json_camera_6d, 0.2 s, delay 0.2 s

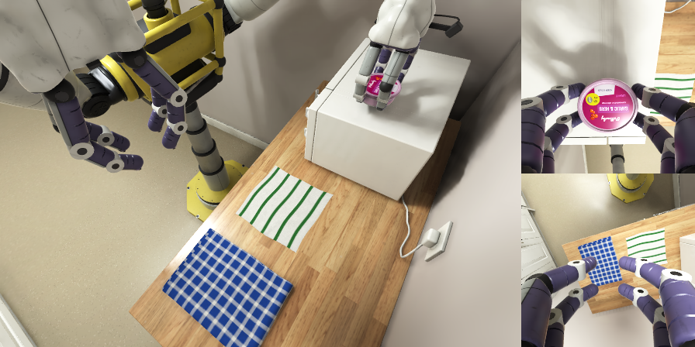R -205 -60 439, 9 57 82, 77 -56 31, 40, tips 29 -33 235, 29 33 234, -29 33 234, -29 -33 234. L 336 -242 710, 9 57 82, -59 69 -42, 84, tips 30 55 234, 29 -54 234, -29 -55 234, -29 54 234. Camera 797, -9 -57 -82
{"right": {"position": [-0.205, -0.060, 0.439], "rotation": [-0.636, -0.598, 0.488, 0.766, -0.563, 0.309], "gripper": 0.040, "thumb": [0.029, -0.033, 0.235], "index": [0.029, 0.033, 0.234], "middle": [-0.029, 0.033, 0.234], "ring": [-0.029, -0.033, 0.234]}, "left": {"position": [0.336, -0.242, 0.710], "rotation": [0.804, 0.443, -0.397, -0.588, 0.693, -0.417], "gripper": 0.084, "thumb": [0.030, 0.055, 0.234], "index": [0.029, -0.054, 0.234], "middle": [-0.029, -0.055, 0.234], "ring": [-0.029, 0.054, 0.234]}}

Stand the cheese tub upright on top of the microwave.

{"right": {"position": [-0.205, -0.060, 0.439], "rotation": [-0.636, -0.598, 0.488, 0.767, -0.563, 0.309], "gripper": 0.041, "thumb": [0.029, -0.033, 0.235], "index": [0.029, 0.033, 0.234], "middle": [-0.029, 0.033, 0.234], "ring": [-0.029, -0.033, 0.234]}, "left": {"position": [0.338, -0.231, 0.726], "rotation": [0.803, 0.444, -0.397, -0.589, 0.693, -0.417], "gripper": 0.069, "thumb": [0.030, 0.048, 0.233], "index": [0.029, -0.044, 0.232], "middle": [-0.029, -0.044, 0.233], "ring": [-0.029, 0.044, 0.232]}}
